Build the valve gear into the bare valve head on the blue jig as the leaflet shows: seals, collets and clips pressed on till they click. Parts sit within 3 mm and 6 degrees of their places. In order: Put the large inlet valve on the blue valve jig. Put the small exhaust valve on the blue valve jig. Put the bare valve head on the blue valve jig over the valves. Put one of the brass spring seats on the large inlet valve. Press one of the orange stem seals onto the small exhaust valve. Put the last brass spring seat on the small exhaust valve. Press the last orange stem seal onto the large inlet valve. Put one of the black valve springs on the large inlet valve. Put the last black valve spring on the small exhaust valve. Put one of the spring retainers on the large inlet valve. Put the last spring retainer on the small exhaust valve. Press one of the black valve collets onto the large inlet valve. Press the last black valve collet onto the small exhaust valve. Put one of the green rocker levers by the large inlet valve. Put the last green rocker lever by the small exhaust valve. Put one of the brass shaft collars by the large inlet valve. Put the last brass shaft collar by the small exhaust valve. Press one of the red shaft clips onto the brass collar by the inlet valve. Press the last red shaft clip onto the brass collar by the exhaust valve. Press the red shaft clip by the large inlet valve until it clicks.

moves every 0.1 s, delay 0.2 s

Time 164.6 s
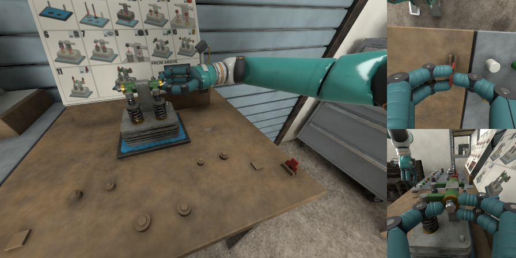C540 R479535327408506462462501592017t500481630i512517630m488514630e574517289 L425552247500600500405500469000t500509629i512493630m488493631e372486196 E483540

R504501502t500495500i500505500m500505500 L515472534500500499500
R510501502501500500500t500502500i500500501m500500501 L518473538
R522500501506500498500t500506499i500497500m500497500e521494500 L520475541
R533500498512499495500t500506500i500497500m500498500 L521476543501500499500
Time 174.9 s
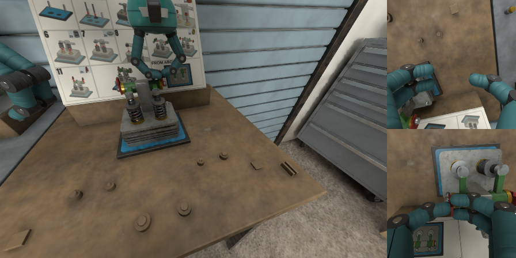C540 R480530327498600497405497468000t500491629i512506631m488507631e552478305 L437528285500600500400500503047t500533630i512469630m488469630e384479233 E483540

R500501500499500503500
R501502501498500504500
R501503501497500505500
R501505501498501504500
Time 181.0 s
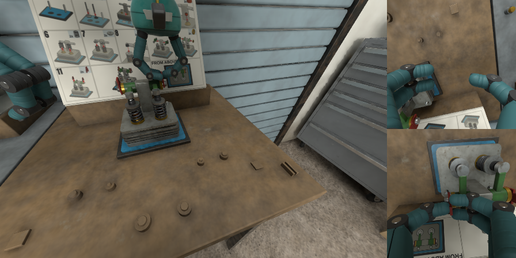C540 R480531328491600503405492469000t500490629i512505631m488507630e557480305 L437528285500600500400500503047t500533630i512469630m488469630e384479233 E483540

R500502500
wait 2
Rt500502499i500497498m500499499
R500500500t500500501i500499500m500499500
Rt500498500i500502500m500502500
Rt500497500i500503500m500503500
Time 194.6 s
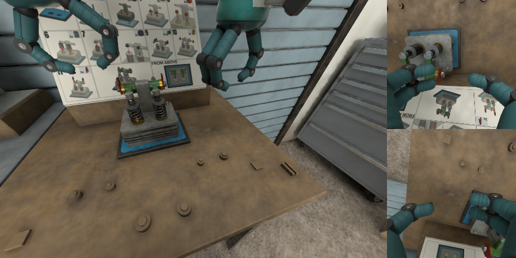C540 R518528311499600500421500438047t500467629i512531631m488531631e592477300 L449520306511599504402511483046t500532630i512469631m488469631e395478246 E483540

L476501460498511507500e476488474
L482501470498508505500e481483479
L489500481498505502500e489487487
L495501492
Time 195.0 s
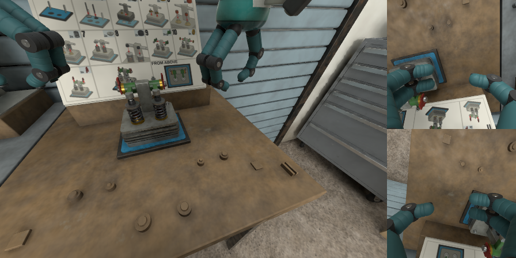C540 R518528311499600500421500438047t500467629i512531631m488531631e592477300 L439520288501600501400501500047t500533630i512468631m488469631e385474235 E483540

hold
hold
hold
hold
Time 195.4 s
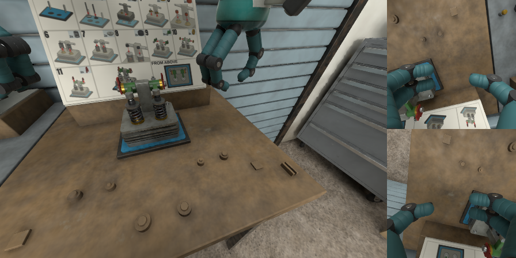C540 R518528311499600500421500438047t500467629i512531631m488531631e592477300 L437521284500600500400500503047t500533630i512468631m488469631e384473234 E483540

hold
hold
L500499500
hold
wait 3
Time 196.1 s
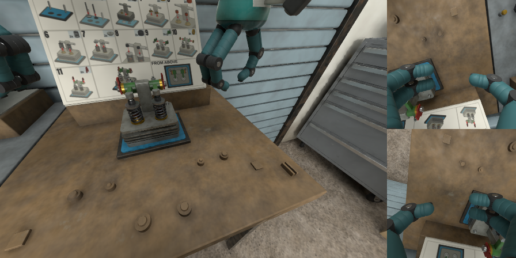C540 R518528311499600500421500438047t500467629i512531631m488531631e592477300 L437520284500600500400500503047t500533630i512468631m488469631e384473234 E483540

hold
hold
hold
hold
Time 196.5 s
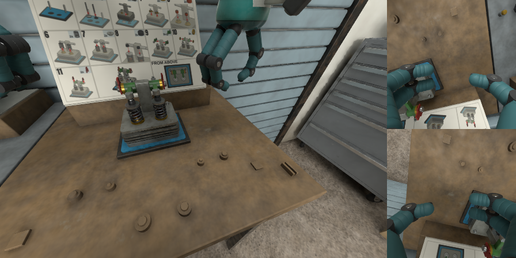C540 R518528311499600500421500438047t500467629i512531631m488531631e592477300 L437520285500600500400500503047t500533630i512468631m488469631e384473234 E483540

hold
hold
hold
hold
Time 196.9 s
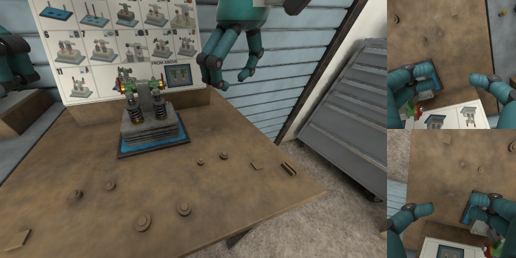C540 R518528311499600500421500438047t500467629i512531631m488531631e592477300 L437520284500600500400500503047t500533630i512468631m488469631e384473234 E483540

done
